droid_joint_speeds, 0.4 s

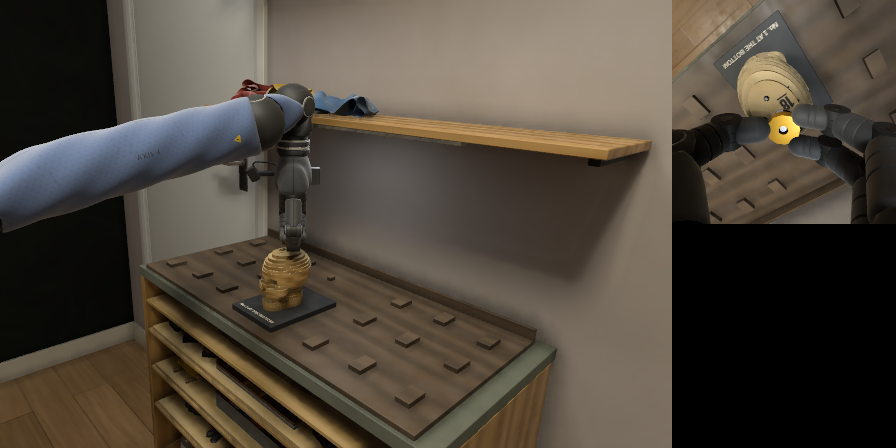R joints 35 7 16 71 -13 -106 -40, 917 -447 139, 2 0 -100, 81 59 2, 17, tips 0 -24 158, 15 16 160, -15 15 160. Torso joints 947. Base. Camera 193 -950 441, 84 47 -28, 50 -86 4

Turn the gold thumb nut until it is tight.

[-0.03, 0.10, -0.33, 0.01, 0.96, 0.01, 1.44, 0.99, 0.000, 0.000, 0.000, 0.000, 0.000, 0.000, 0.000, 0.000, 0.000, 0.000, 0.000, 0.000, 0.000]
